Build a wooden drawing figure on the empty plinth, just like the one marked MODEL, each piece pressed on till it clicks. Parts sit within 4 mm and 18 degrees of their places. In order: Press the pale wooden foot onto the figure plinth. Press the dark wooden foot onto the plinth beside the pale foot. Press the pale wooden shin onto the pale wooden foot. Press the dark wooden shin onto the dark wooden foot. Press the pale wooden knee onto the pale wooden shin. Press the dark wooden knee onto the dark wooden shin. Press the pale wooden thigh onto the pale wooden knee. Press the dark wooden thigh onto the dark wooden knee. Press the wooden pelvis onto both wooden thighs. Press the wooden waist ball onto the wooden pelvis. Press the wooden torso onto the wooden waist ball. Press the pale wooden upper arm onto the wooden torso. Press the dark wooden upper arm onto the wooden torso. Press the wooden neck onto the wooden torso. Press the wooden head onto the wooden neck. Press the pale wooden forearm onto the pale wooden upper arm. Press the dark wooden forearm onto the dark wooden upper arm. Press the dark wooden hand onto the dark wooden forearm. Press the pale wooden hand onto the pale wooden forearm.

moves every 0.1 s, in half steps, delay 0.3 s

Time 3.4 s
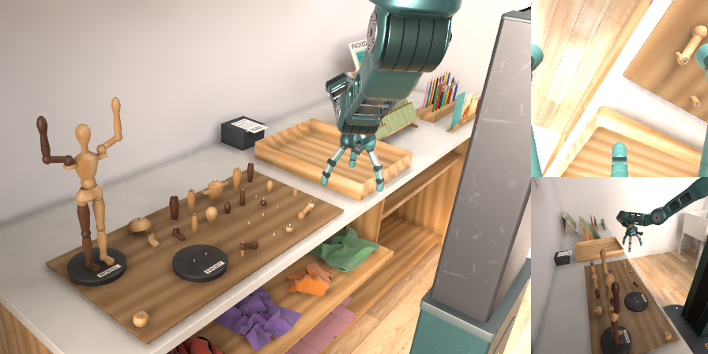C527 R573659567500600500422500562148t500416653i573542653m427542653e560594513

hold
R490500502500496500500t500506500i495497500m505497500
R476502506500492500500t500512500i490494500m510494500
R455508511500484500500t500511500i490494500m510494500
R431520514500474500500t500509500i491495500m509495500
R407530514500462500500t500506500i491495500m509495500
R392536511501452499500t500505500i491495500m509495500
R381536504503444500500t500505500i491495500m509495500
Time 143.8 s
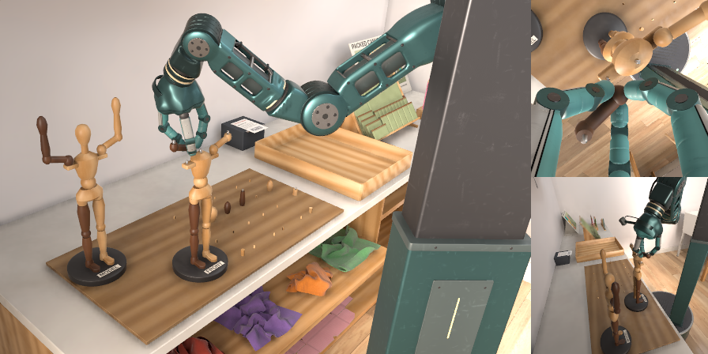C527 R472610495517597516596488473013t500485652i512507652m487508652e535584492

hold
R500502504500498504500t500516491i480489488m520488487
R501502506501496506500
R502502504500496504500
R502504500
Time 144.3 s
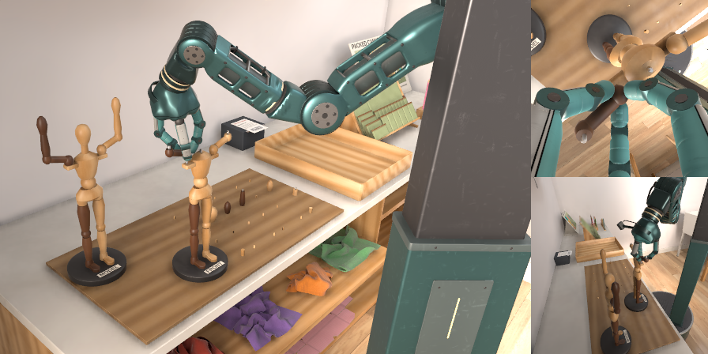C527 R470613495516597516596489474013t500485652i512507652m487508652e536585492

R502506496
R502508496
R502506498
R502504500
R500502500
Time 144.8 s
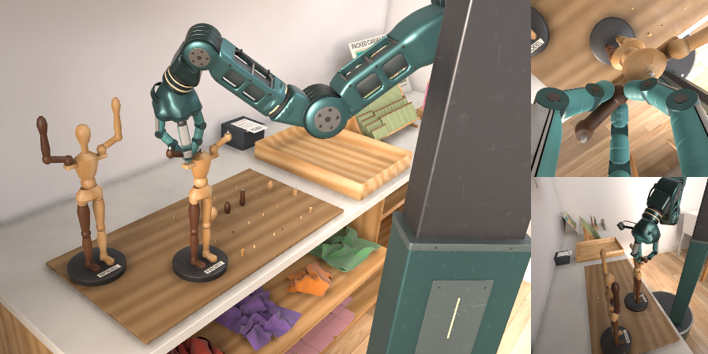C527 R470614496513598517597491476013t500485652i512507652m487508652e538587493

hold
hold
hold
R500502500
R502506500
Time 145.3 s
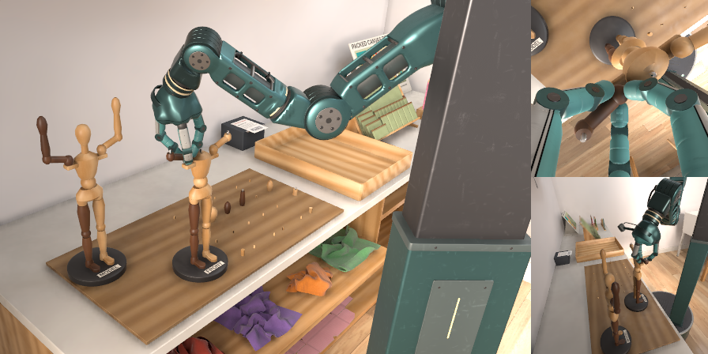C527 R471615495513598517597491476013t500485652i512507652m487508652e538587493

R502510500t500517491i481489488m520487487
R500510500m520487487
Rm520487487
Rm520487487
Rm519487487
Rm519487487
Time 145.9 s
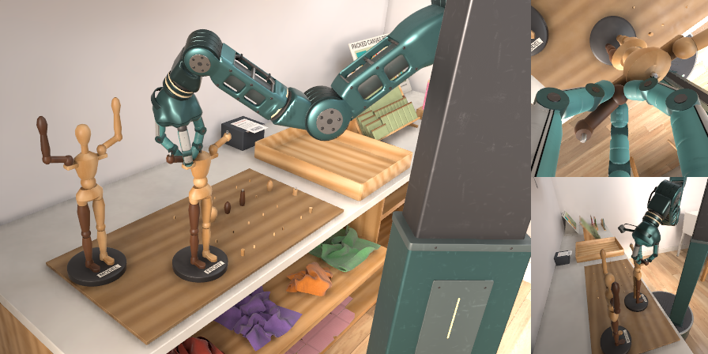C527 R471617495513598517597492476013t500485652i512507652m487508652e538588493

Rt500513494i486491492m515490491
R502500502t500504498i495497498m505496498
R502496502t500499500i501500500m499500500
R500496500t500499500
Rt500499499i501501499m499501499
R500498500t500499499
R500494500i501501500
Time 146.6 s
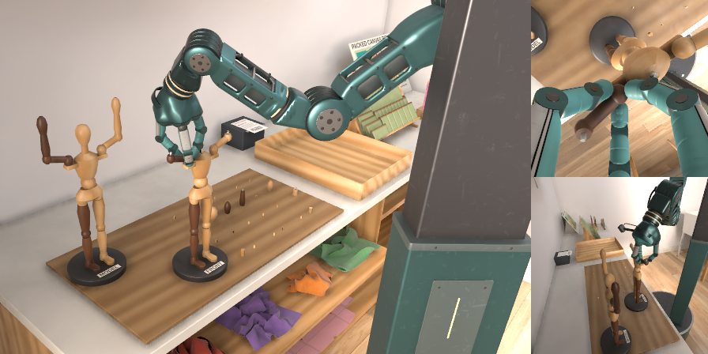C527 R471616495513598517597491476017t500483653i514508652m485509653e538588493

R500476500
R500456500i502501500
R498452502t500500501m499500501
R496462504t500496501i504502501m497502501
R485480517500502500500
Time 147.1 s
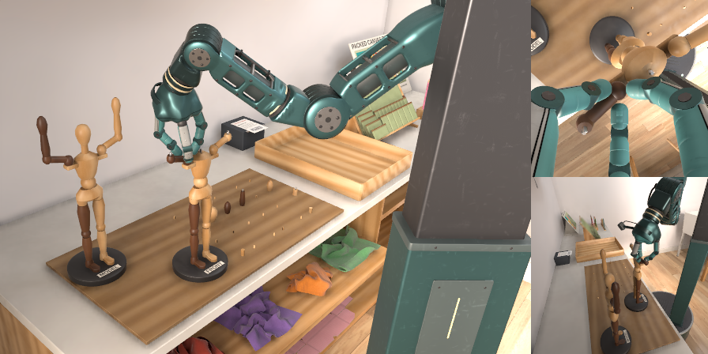C527 R471613495513598517597491476018t500482652i515508652m485509652e538587492

R471498535500506500500
R459518560498510502500
R457536580498512502500
R466550599496514504500i501500500
R483560610497518506500
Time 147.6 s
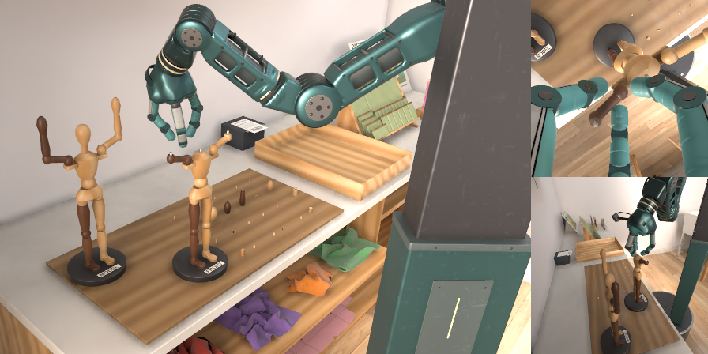C527 R466607500513598516596492473026t500478653i518510653m482510653e533582494

R508566612497520508500
R527566608497520508500
R547564602497520510500
R561562597499522510500
R572560592499524508500
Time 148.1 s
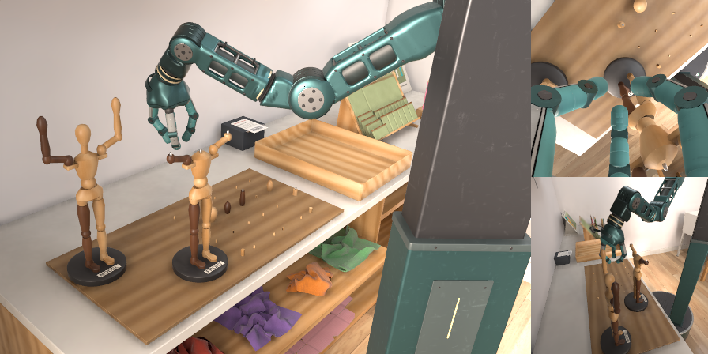C527 R463623530511599511590494457027t500478653i519511653m482511653e535585510

R578558588499524506500
R584558585499524506500
R587556581499524506500
R591554578498526504500
R591554576496526502500
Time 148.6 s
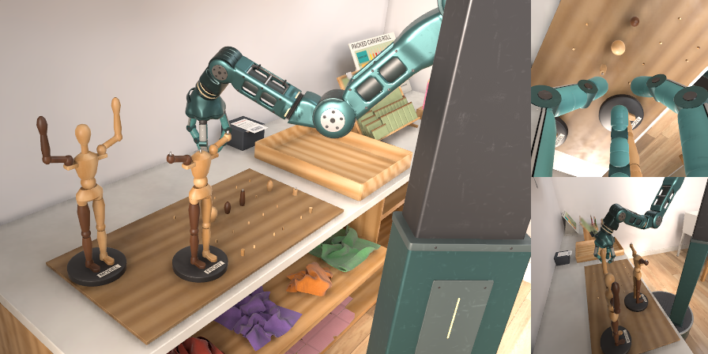C527 R479638552506600507581499441027t500478653i519511653m482511653e549597519

R593554574496524502500
R595554572498524502500
R594556570498524502500
R594558568498522502500
R596560566498522502500
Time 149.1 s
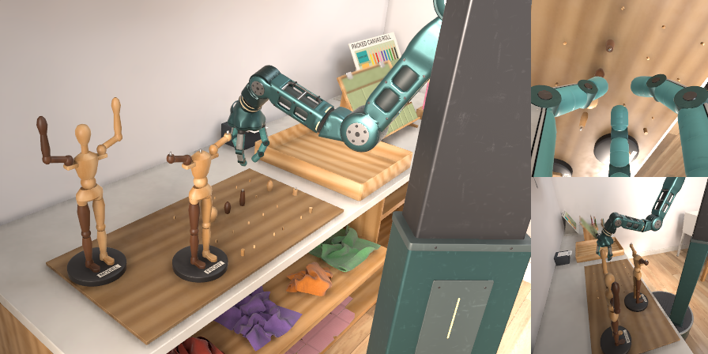C527 R503652572503600503565500424027t500478653i519511653m482511653e567607524

R594560564498520502500
R587560557500516502500
R574560548500514502500
R553554534500510502500
R532544519502506502500
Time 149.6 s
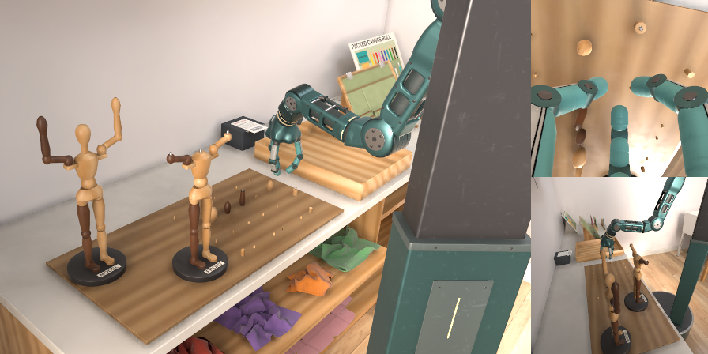C527 R530669591501600500548499412027t500478653i519511653m482511653e582611526

R513524509502504500500
R504508502
hold
hold
R498518500
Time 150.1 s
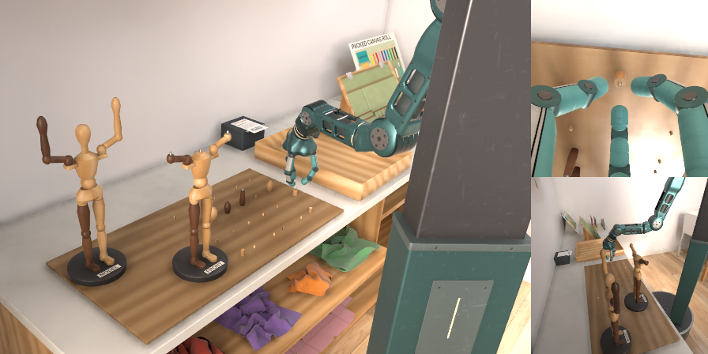C527 R538679596500600500542500409027t500478653i519511653m482511653e584611527

R498536500
R500540500
R500532500t500503500i497498500m503498500
R500520500t500505500i495497500m505497500
R500510500t500505500i495497500
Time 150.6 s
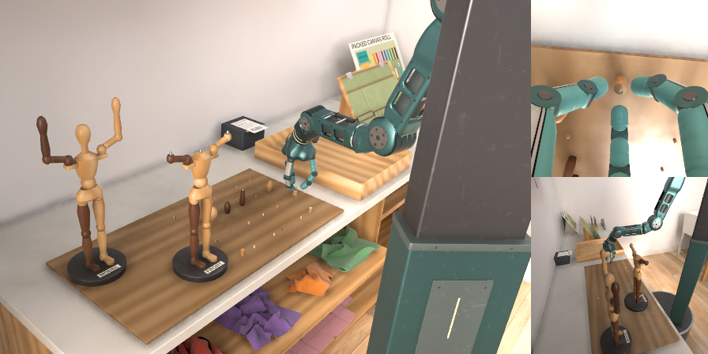C527 R538683596500600500542500409027t500478653i519511653m482511653e584611528

Rt500505500i495497500m505497500
Rt500505500i495497500m505497500
Rt500505500i495497500m505497500
Rm503498499
Rt500506496i491495494m509495494
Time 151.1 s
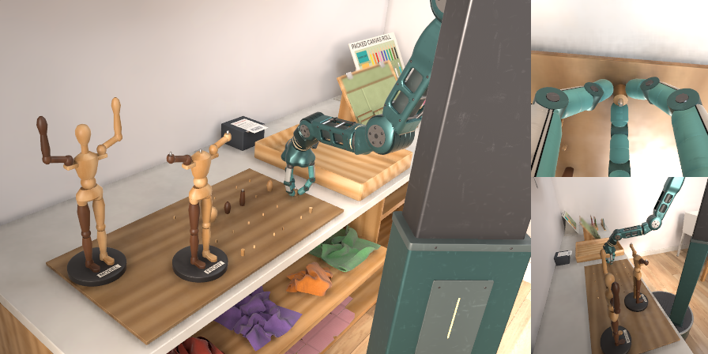C527 R538687596500600500542500409014t500484653i513508653m487507653e583611529

R500498500t500512493i483490488m517490489
R500480500t500517489i477487483m522487484
R496456498500498500500t500517491i478488485m521488486
R485428491500496500500t500516491
R469410485500492500500
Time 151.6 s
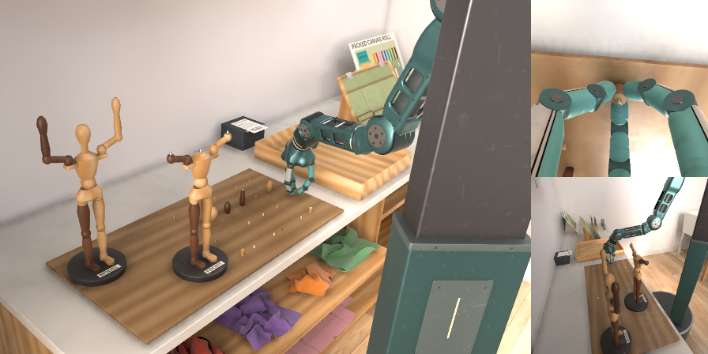C527 R538687596500600500542500409008t500487652i511506652m490506652e583611529

R447402472500490500500
R430404462498488500500
R418410453498488500500
R413416445500488500500
R412422439500486500500
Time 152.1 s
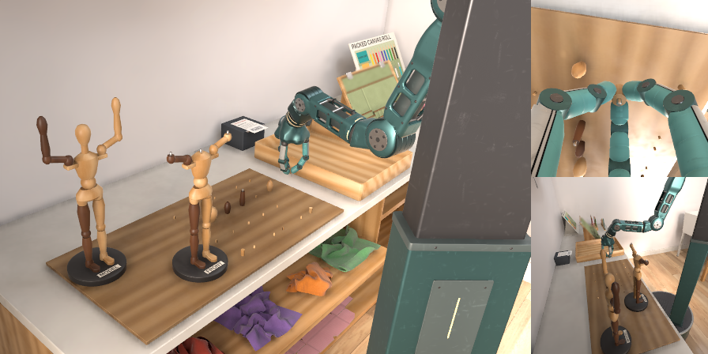C527 R528663590500600501549501413008t500487652i511506652m490506652e581611526

R414426433498484500500
R415430427498484500500
R419432423498486500500
R425432418500484500500
R430434412500484500500
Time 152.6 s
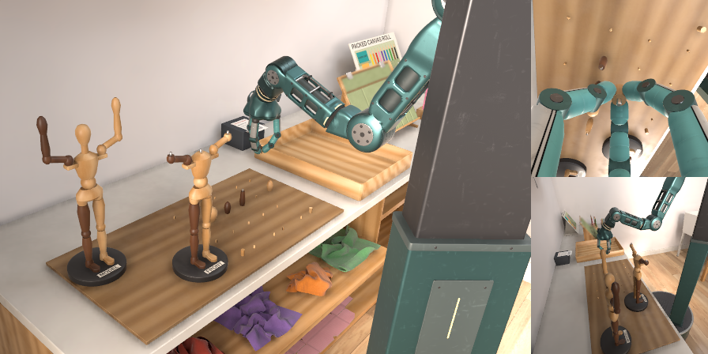C527 R505643574500600501560501420008t500487652i511506652m490506652e568607526

R440436405498484500500
R447434400498484500500
R453436396498484500500
R459438393500486500500
R464440389500486498500
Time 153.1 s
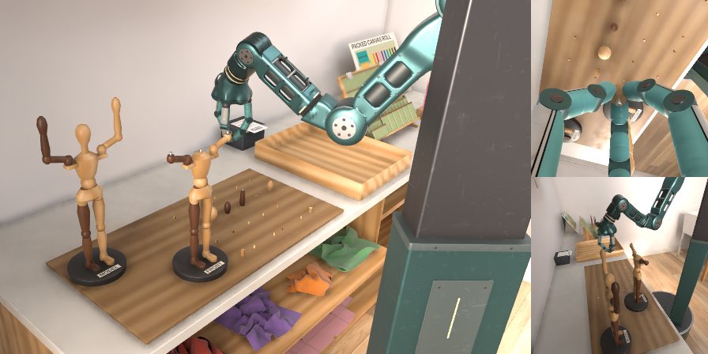C527 R489627552499600500570501428008t500487652i510506652m490506652e557602521

R470442386498486498500
R476450386498488500500
R482460389500490500500
R488476405500492500500
R494492426498494500500
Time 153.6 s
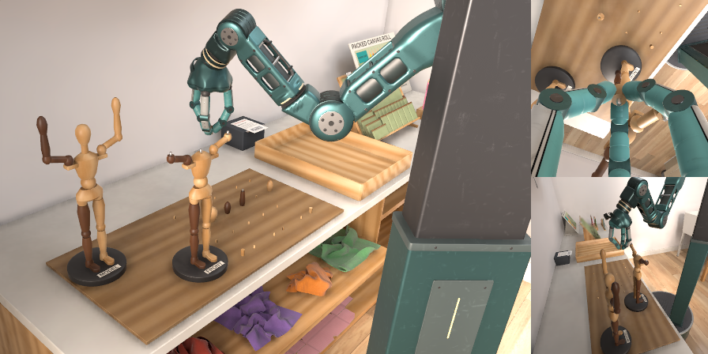C527 R479611523500600500579500438008t500487652i510506652m490506652e545595510

R498512454498496498500
R498522478
R499520492
hold
hold
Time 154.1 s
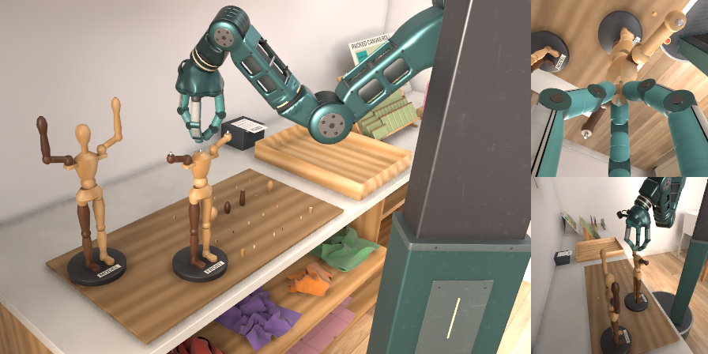C527 R477608503500600500582500443008t500487652i510506652m490506652e542592499

hold
R502502502
R504506502
R504510502
R502510500
R502512500i480487486m520488486
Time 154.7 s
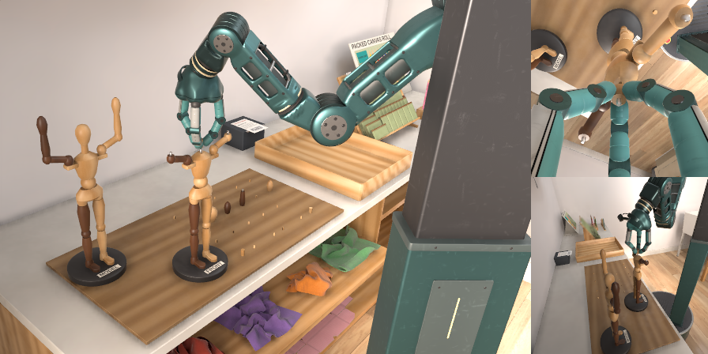C527 R477611503500600500582500443008t500487652i510506652m490506652e543593499

R502512500
R500512500
R500510500
R500510500
hold
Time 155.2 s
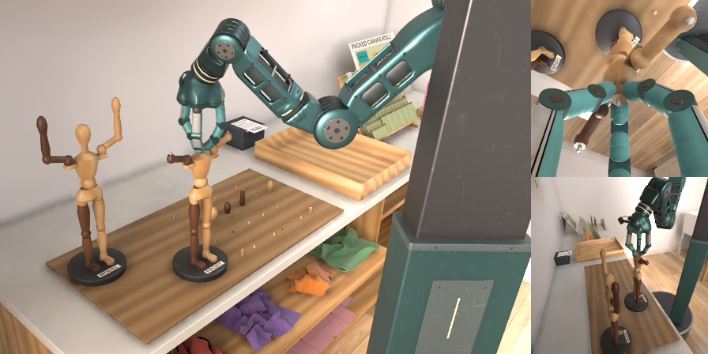C527 R477613503500600500582500443008t500487652i510506652m490506652e544595499

Ri480487486m519488487
Ri480487486m519488487
Rt500512494i485490490m515490491
R502502500t500504498i495496497m505497497
R502498500t500499500i501500500m499500500
R500498500t500499500
Rt500498500i501501500m499501500
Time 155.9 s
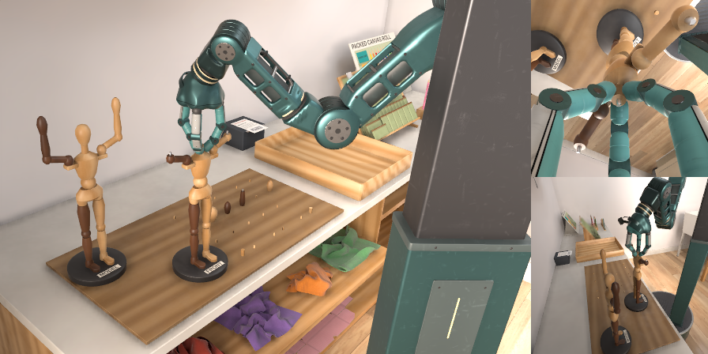C527 R477613503500600500582500443008t500487652i511506652m490506652e545595499

Rt500498500i502501500m499501500
R500494502t500495500i505503500m495503500
R500474502m495503500
R498456502t500498500
R495454510
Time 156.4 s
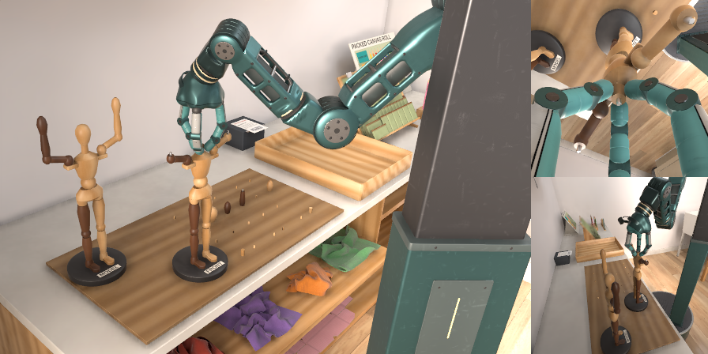C527 R477613503500600500582500443014t500484652i513508653m488507652e544595499

R488464523500498500500t500498500i503501500m497502500
R481490540t500492500i507504500m493504500
R477516558500498500500t500490500i508505500m492505500
R475544576
R475566586500498502500
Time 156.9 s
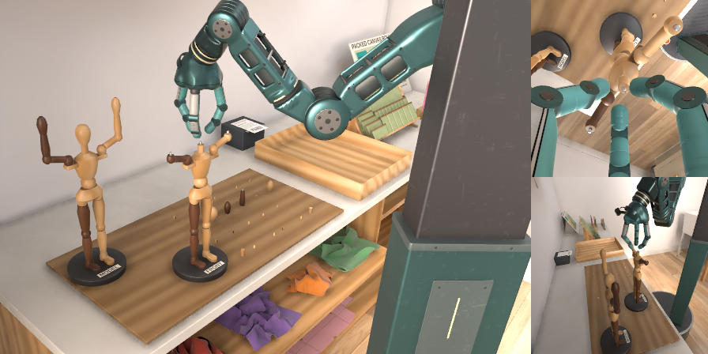C527 R475604506500600500582500443025t500479652i518510653m482510652e540590500

R484582592500496502500
R496588593
R510592589500496502500
R519598583
R526604574500496500500
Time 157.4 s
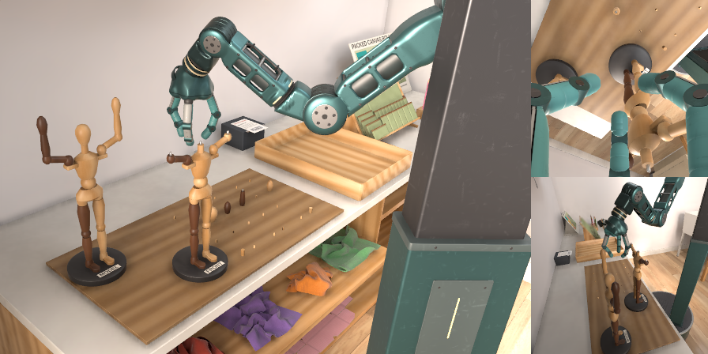C527 R470621530500600500584499445043t500470652i526515653m475515652e543593513

R530610564502496500500
R529616552502496502500
R523620538500496502500
R518616525500496502500
R511606515
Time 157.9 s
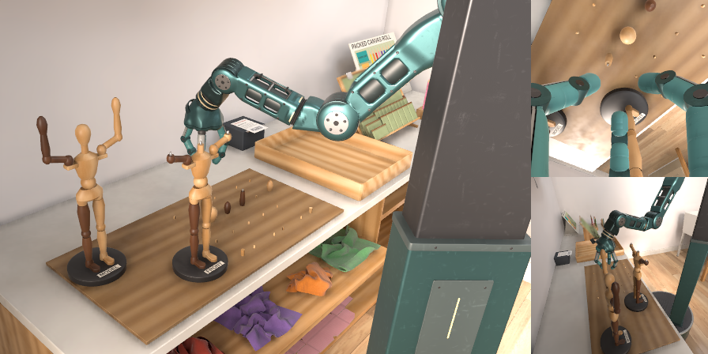C527 R476649548501600500586499448043t500470652i526515653m475515652e553600520

R507586507502498502500
R502560502
R502532498
R500510498
hold
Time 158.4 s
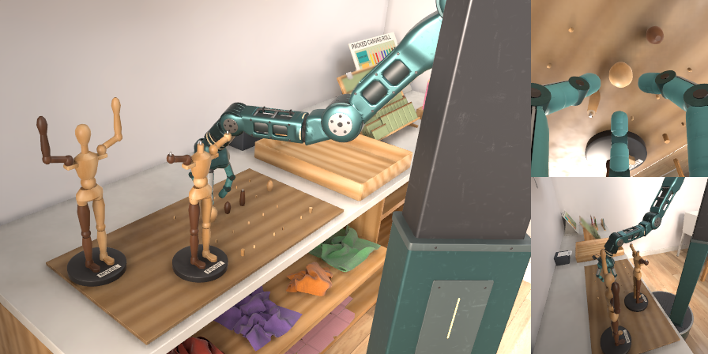C527 R479673553501600500587499450043t500470652i526515653m475515652e555601522

hold
R500518500
R500536502
R500540502
R500534500t500502500i497498500m502499500
